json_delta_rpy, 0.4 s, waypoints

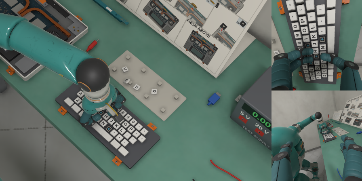R 346 -253 204, 3 99 -10, 95 -6 -31, 126, tips 0 -75 146, 12 74 147, -12 74 147. L 431 166 13, 10 -1 -99, -98 17 -10, 16, tips 0 17 128, 12 -16 130, -12 -16 130. Base. Camera 72 -194 1083, 39 28 -88, 66 -75 5

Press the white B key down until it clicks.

{"right": {"position": {"x": 0.7, "y": 0.0, "z": -0.2}}, "left": {"position": {"x": 6.0, "y": 1.3, "z": 9.6}, "rotation": {"roll": -0.1, "pitch": 0.4, "yaw": 1.3}, "grip": 0.14, "thumb": {"thumb_x": 0.0, "thumb_y": 1.7, "thumb_z": 2.9}, "index": {"index_x": 0.0, "index_y": 0.4, "index_z": 0.1}, "middle": {"middle_x": 0.0, "middle_y": 0.1, "middle_z": 0.1}}, "base": {"forward": 0.1, "left": 0.0, "turn_left": 0.0}}
